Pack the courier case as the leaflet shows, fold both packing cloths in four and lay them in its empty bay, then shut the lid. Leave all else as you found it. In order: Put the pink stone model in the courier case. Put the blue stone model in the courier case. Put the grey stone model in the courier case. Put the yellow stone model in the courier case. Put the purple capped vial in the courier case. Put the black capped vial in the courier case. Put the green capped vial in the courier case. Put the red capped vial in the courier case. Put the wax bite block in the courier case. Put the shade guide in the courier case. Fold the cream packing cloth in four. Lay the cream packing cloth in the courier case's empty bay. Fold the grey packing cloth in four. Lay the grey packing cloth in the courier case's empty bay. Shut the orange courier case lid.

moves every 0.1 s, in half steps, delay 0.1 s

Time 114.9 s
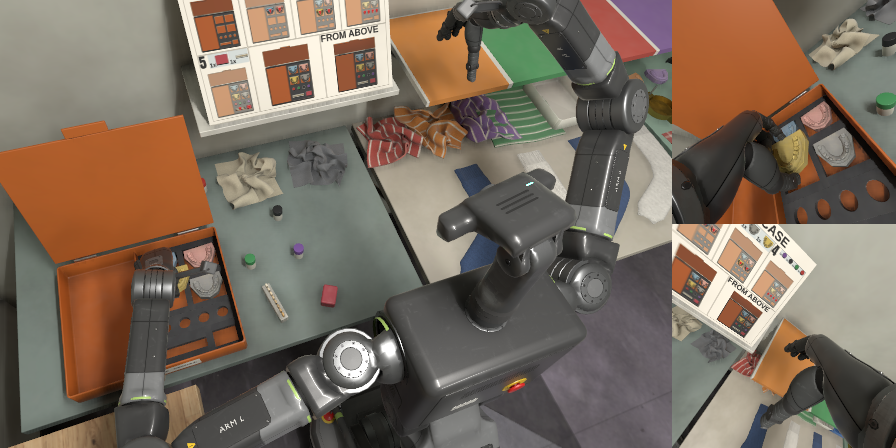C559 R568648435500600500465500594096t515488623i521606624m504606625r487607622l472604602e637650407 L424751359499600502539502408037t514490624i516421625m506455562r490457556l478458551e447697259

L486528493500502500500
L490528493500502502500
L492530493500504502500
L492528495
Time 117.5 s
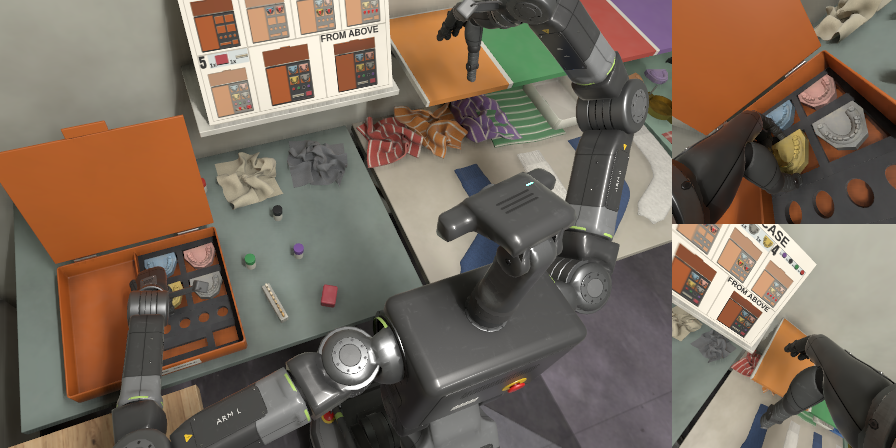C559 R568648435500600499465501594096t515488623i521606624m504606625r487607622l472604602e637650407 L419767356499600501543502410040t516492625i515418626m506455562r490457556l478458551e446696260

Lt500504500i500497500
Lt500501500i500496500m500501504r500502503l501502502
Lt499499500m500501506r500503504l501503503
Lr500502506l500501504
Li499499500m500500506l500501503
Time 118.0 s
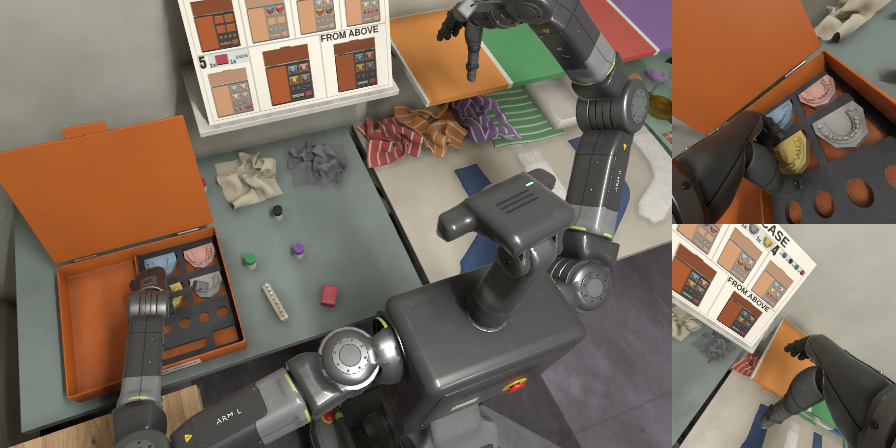C559 R568648435500600500465501594096t515488623i521606624m504606625r487607622l472604602e637650407 L419767356499600502543502410044t516494625i516415626m506456566r490459558l479460553e446696260

Lm500500505r500500503
Lt500499500m500501505r500500502l500500502
L502494500r500500502l501500502
L502476500r500500502
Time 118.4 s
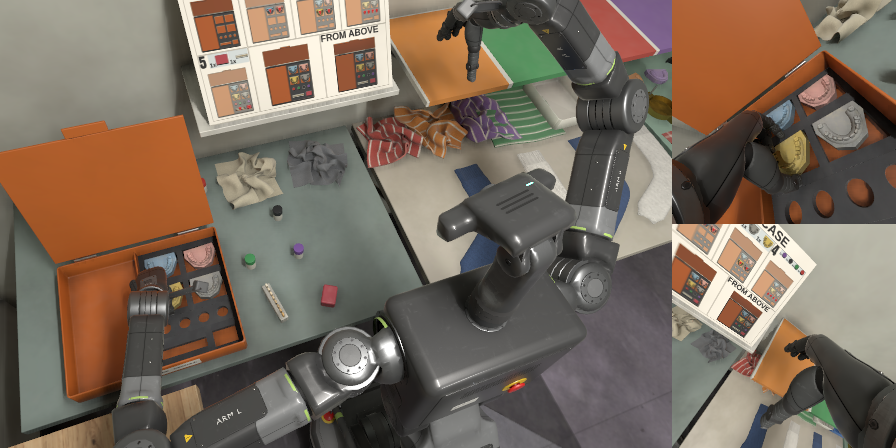C559 R568648435500600500465501594096t515488623i521606624m504606625r487607622l472604602e637650407 L419767356499600502543502410043t515493625i515414626m506456572r490460563l478461556e446696260

L502454502m500500501r500500502l501500502
L502444500r500500502
L504442498l500500502
L502444498e505510490
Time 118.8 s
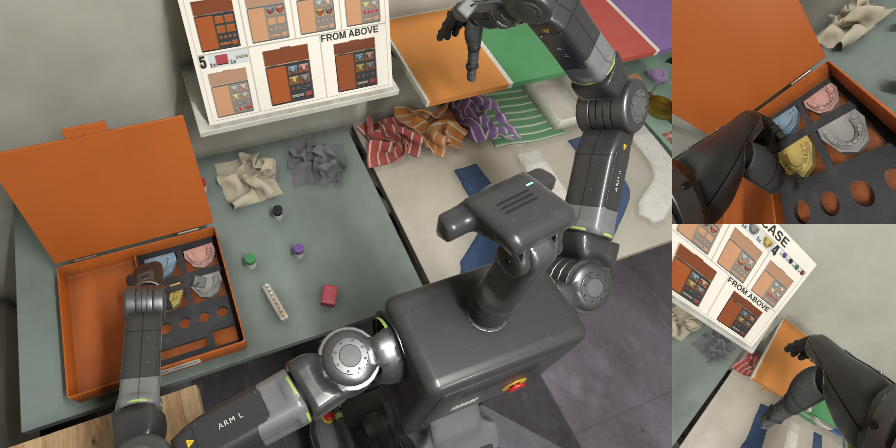C559 R568648435500600500465501594096t515488623i521606624m504606625r487607622l472604602e637650407 L419759356499600502543502410042t515492625i515414626m506457574r490460565l479461558e447696259

L502448500
L502466500
hold
hold
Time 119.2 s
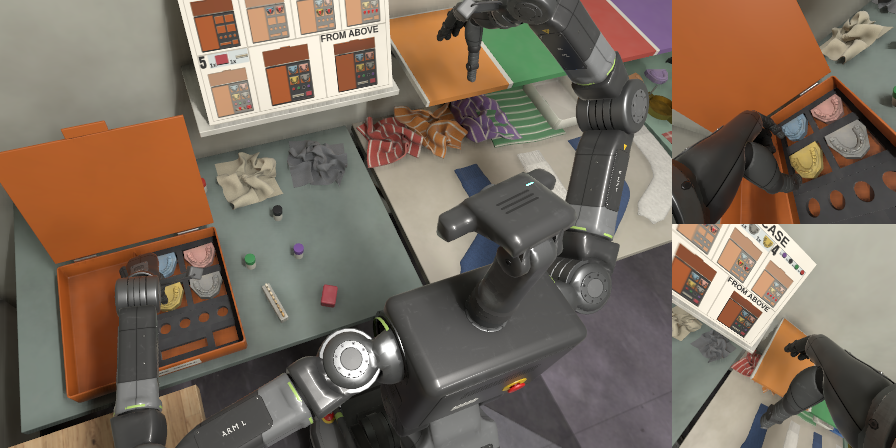C559 R568648435500600500465501594096t515488623i521606624m504606625r487607622l472604602e637650407 L419750356499600502543502410042t515492625i515414626m506456574r490460566l479461560e448697257

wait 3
L502498502
hold
L502498502
hold
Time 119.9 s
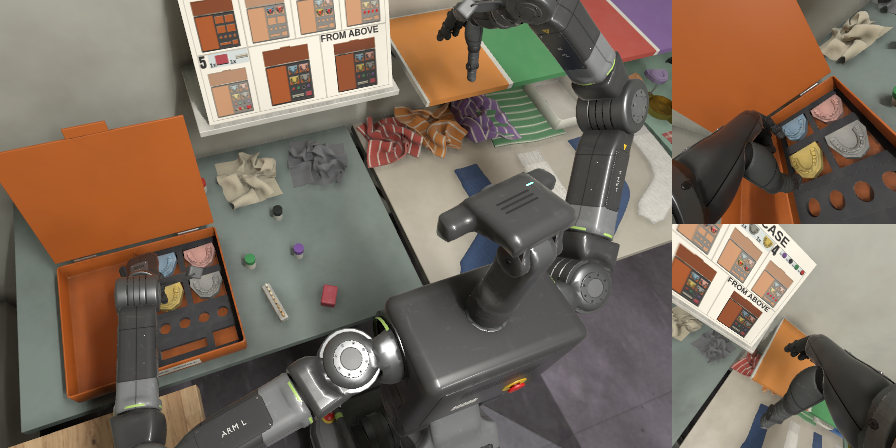C559 R568648435500600500465501594096t515488623i521606624m504606625r487607622l472604602e637650407 L419750356499600502543502410042t515492625i515414626m506456574r490460566l479461560e448697257

hold
L529482512500502500500t499498500i500502500
L558470526t499496500i500504500
L580474535500504500500t500496500
L590486540498506500500t500496500i500504500
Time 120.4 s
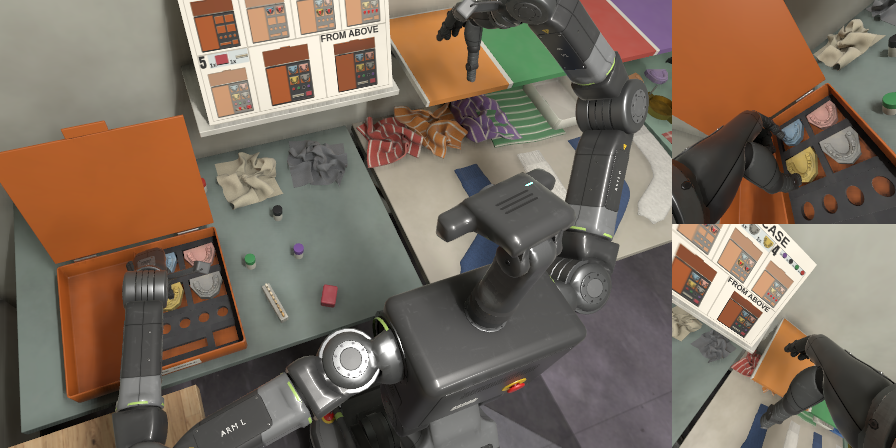C559 R568648435500600500465501594096t515488623i521606624m504606625r487607622l472604602e637650407 L425747359499600502542502409040t515491625i515416626m506456574r490460566l479461560e447696258

L593494542498508500500t500499500
L593496542500508500500t501490499i501510499m500500498r500500498l500500498
L596498540500508500500t501500500i500502500m501500500r501500500l501500500
L598498539498508500500t501489499i501510499m500500499r500500499l500500499
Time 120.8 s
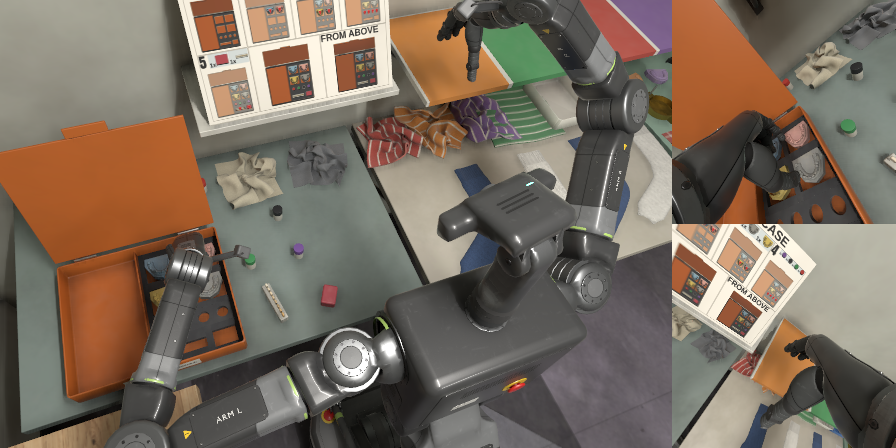C559 R568648435500600500465501594096t515488623i521606624m504606625r487607622l472604602e637650407 L444745368499600501537501407033t515487624i515421626m506456574r490460566l479461559e443695266

L598498541498508500500t500504500i500495500m500500501r500500501l500500501
L595496542500508500500i500496500
L593492544500508498500
L593492542500506498500e484484597
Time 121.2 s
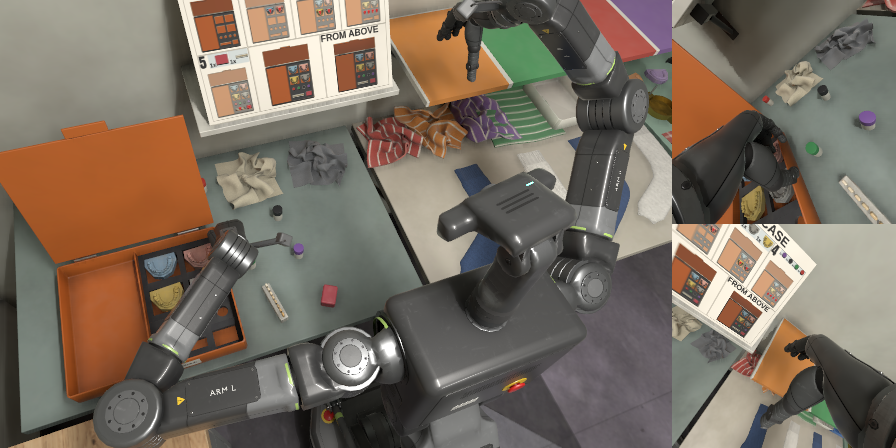C559 R568648435500600500465501594096t515488623i521606624m504606625r487607622l472604602e637650407 L464745376499600500532501405030t515484624i515422625m506456574r490460566l478461559e438693280

L590504538500506500500e491480602
L582514536500506500500e497490598
L570524529
L559530522
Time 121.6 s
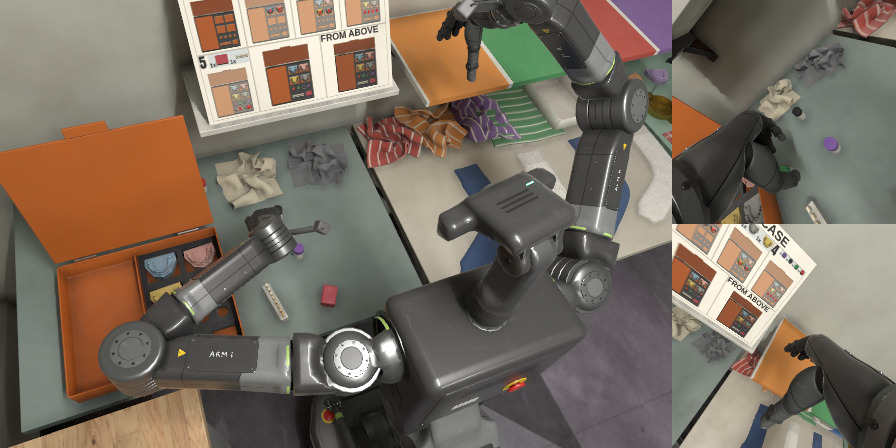C559 R568648435500600500465501594096t515488623i521606624m504606625r487607622l472604602e636650407 L482746385500600500527500404033t515487624i515420625m506456574r490460566l478461559e436691302

L553534518
L549534515
L532522508
hold
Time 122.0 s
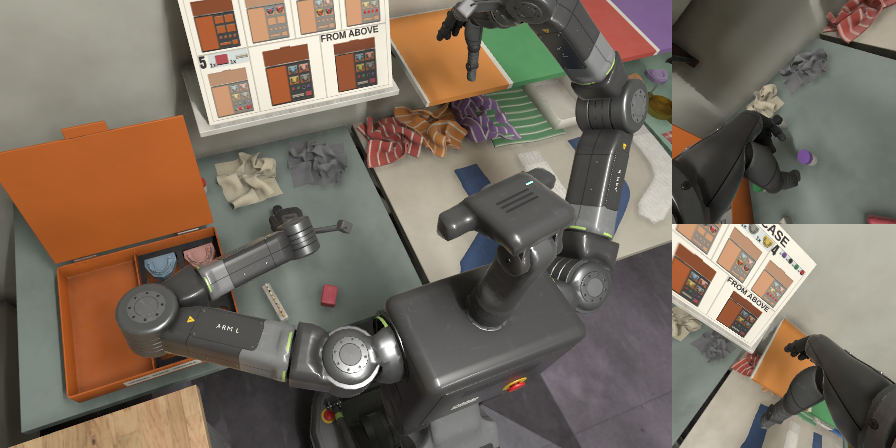C559 R568648435500600499465501594096t515488623i521606624m504606625r487607622l472604602e636650407 L494753389500600500527500404033t515487624i515420625m506456574r490460566l478461559e438693317

L502498498
hold
hold
hold
